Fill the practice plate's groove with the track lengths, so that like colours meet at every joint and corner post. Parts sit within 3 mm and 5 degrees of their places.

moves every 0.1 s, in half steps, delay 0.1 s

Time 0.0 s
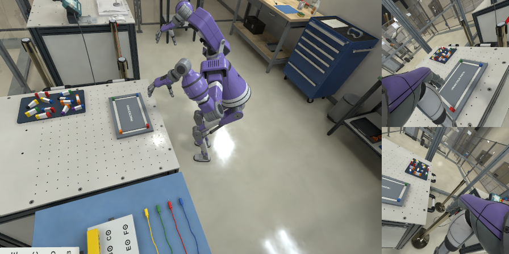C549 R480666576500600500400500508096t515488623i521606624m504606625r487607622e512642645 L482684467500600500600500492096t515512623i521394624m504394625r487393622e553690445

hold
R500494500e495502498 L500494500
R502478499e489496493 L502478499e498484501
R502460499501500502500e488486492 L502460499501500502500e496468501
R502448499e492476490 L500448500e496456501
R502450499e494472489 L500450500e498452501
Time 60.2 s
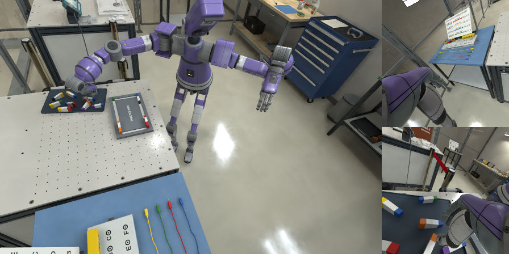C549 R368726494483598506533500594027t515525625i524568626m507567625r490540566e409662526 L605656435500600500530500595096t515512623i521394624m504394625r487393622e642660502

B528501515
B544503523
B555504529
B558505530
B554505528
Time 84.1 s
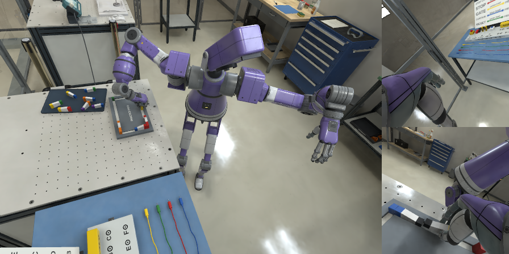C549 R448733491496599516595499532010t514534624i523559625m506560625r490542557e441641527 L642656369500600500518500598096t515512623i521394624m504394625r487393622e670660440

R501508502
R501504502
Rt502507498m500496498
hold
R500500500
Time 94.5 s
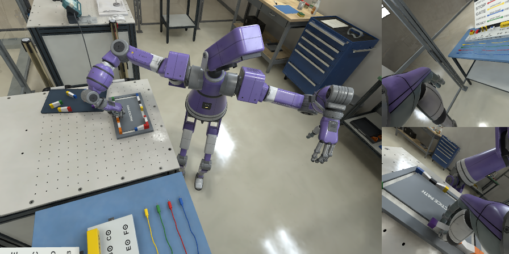C549 R416733464501600499592499539011t515534624i524560625m507559625r490542558e427647503 L642656369500600500518500598096t515512623i521394624m504394625r487393622e670660440

R501508497
hold
R502502499
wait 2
Rt500505499i500499500r500501500
Rt500502500m500499500
Rt500499500i500501500m500501500r500499500
Rt500499500i500501500m500502500r500499500
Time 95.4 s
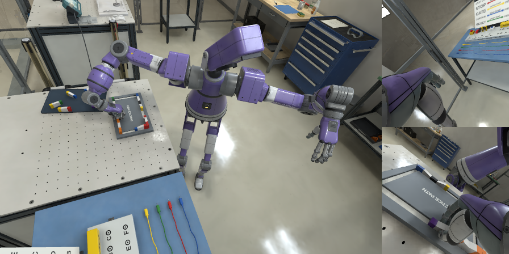C549 R417735463501600499592500539013t515533624i524560625m507560625r490542558e426648502 L642656369500600500518500598096t515512623i521394624m504394625r487393622e670660440

Rt500498500i500502500m500502500
Ri500502500
Ri500501500m500501500
Ri500501500m500502500r500500503
Rt500499500i500501500r500499506
hold
Rr500499505
Rt500499500i500501500r500500503
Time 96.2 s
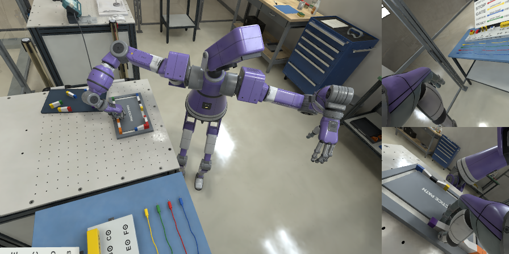C549 R417735463501600499592500539017t515531624i524563625m507563625r490540563e426648502 L642656369500600500518500598096t515512623i521394624m504394625r487393622e670660440

hold
R500496500t500497500i500503500m499503500
R500482500t500496500i500504500m499505500
R496462500500498500500t500496500e506496517
R484444502500494500500
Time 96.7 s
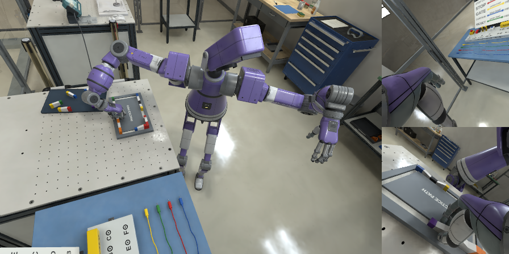C549 R417734463501600499592500539023t515528624i524566625m506566625r490540566e427647503 L642656369500600500518500598096t515512623i521394624m504394625r487393622e670660440

R465438505503484501500
R431452509508468505500
R400470512514454508500
R382488515514446510500
R374498518513440512500
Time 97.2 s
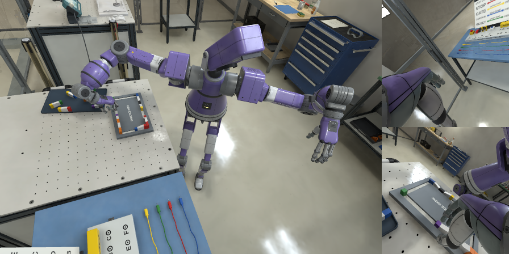C549 R403721465498600503582500557027t515526624i524568625m506568625r490540566e426649500 L642656369500600500518500598096t515512623i521394624m504394625r487393622e670660440

R374502518512440515500
R375500520510440515500
R373502521509440518500
R371502521509440518500
R371502521507440519500
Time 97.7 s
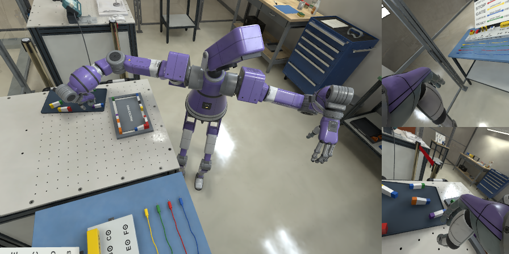C549 R371721470484599507544500590027t515526624i524568625m506568625r490540566e423656489 L642656369500600500518500598096t515512623i521394624m504394625r487393622e670660440

R375504520505440519500
R385512518503444520500
R401522516500452517500
R431530511501466513500
R458532507501480508500
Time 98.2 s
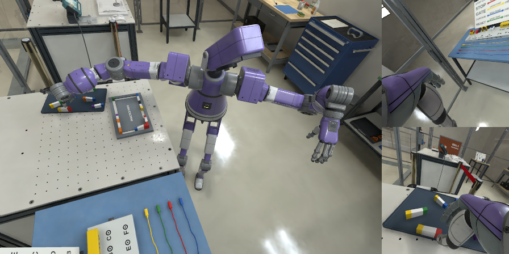C549 R341723475469595499498500600027t515526624i524568625m506568625r490540566e422662483 L642656369500600500518500598096t515512623i521394624m504394625r487393622e670660440

R480522503500490506500
R492510501
hold
hold
R501510502
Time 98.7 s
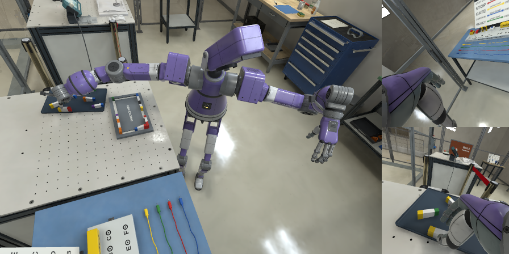C549 R335727476466594496488500599027t515526624i524568625m506568625r490540566e422665481 L642656369500600500518500598096t515512623i521394624m504394625r487393622e670660440

R500520504500498500500
R501534504
R501540502t500503500i500498500m500498500
R500536500t500502500i499500500m501500500
R499522498t500506499i499498500m500498500r500500499
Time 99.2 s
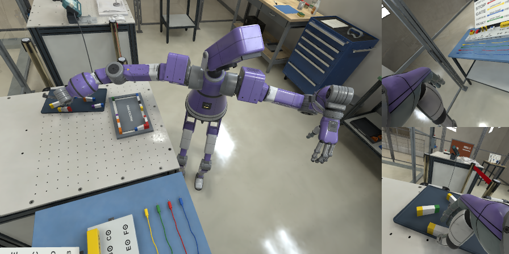C549 R335733476466594496487500599027t515526624i524567625m506568625r490540566e423667480 L642656369500600500518500598096t515512623i521394624m504394625r487393622e670660440

R500508500t500502500i500497500m500497500r500500501
Rt500503500i500499500m500499500r500500499
Rt500499500i501499500m500499500r500500501
Rt500501500i500499500m500499500
Rt500505499i500497499m500497499r500500498
Rt500503500i500496500m500496500r500500501
